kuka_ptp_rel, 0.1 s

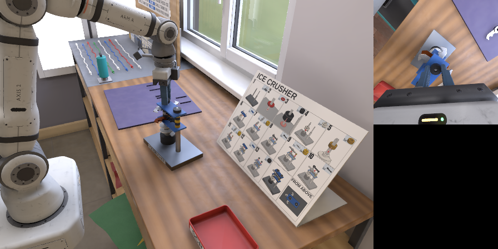R joints -16 10 105 0 65 -131, 499 128 196, 0 0 -100, 54 84 0, 25. Torso joints 405. Camera 266 -694 643, 29 79 -54, 94 -35 0

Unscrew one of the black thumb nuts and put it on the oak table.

PTP_REL {A1 -0.02, A2 0.00, A3 -0.01, A4 -0.03, A5 -0.01, A6 -10.82}
GRIP(0.1)
